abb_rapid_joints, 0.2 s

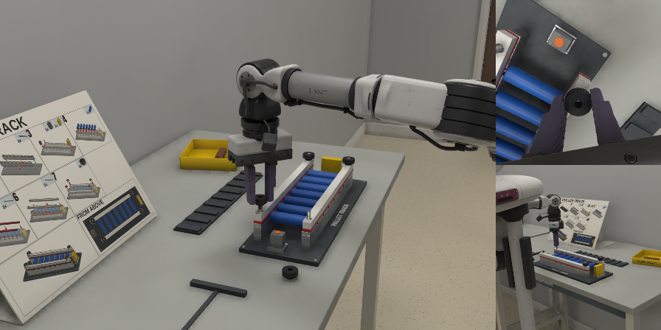R joints -56 110 88 98 70 90 -154, 746 38 918, 0 0 -100, 94 35 0, 26. Torso joints 530. Base. Camera 812 1077 1354, -4 -94 -34, -100 4 -1
MoveAbsJ [-55.6,109.5,87.6,98.3,70.2,89.6,-153.6], vmax, fine, tool0;
g_MoveTo 26.5;
Set_torso [530.1];
Set_base [0.0,0.0,0.0];

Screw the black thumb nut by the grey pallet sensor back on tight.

MoveAbsJ [-55.6,109.1,88.2,98.7,70.7,89.1,-153.7], vmax, fine, tool0;
g_MoveTo 0.5;
Set_base [-0.1,0.0,0.0];
